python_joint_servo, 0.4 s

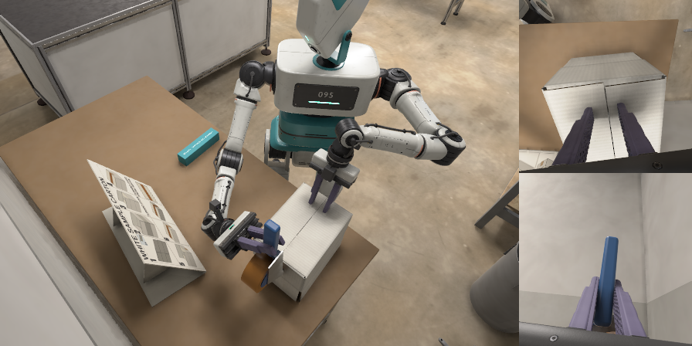R joints 41 12 -6 64 -40 53 -99, 679 -142 1143, 47 65 60, 82 -57 -2, 22. L joints 92 19 -77 103 83 -94 50, 450 -3 988, 22 -15 -96, 56 83 0, 39. Torso joints 327. Base. Camera 1043 -171 1853, -63 -2 -78, -7 100 3
right.servo_j([0.715, 0.216, -0.111, 1.111, -0.704, 0.931, -1.727])
right.gripper.move(0.022)
left.servo_j([1.605, 0.330, -1.336, 1.803, 1.451, -1.632, 0.866])
left.gripper.move(0.039)
torso.move(0.327)
base.move(0.000, 0.000, 0.000)

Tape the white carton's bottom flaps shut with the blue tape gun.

right.servo_j([0.693, 0.215, -0.115, 1.153, -0.705, 0.903, -1.709])
right.gripper.move(0.000)
left.servo_j([1.593, 0.331, -1.348, 1.802, 1.438, -1.619, 0.862])
